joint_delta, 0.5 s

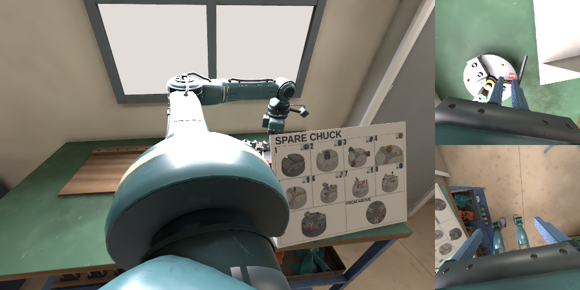R joints 107 18 -73 76 -79 115 -117, 475 -74 332, 0 0 -100, 0 -100 0, 110. L joints 42 97 -45 90 95 -87 -31, 342 584 125, 1 0 -100, -44 -90 -1, 17. Torso joints 361. Base. Head 80 34. Camera 46 87 488, 15 82 -56, 98 -18 0

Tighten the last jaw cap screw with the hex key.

R499500500501500499500500 L535575427571542543504500 B500500500 E500500
